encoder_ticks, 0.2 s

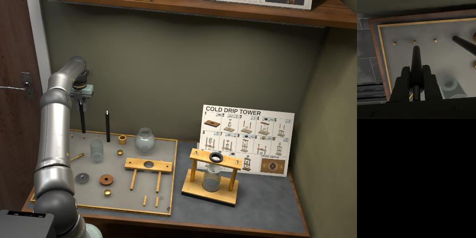R joints -19 69 -27 37 26 78 2, 751 135 975, 0 0 -100, 0 -100 0, 17. Torso joints 586. Base. Camera -553 -290 1910, 81 -2 -59, 4 -100 8
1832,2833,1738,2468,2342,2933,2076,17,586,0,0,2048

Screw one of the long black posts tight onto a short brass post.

1800,2752,1699,2582,2358,2920,2040,0,587,0,0,2048
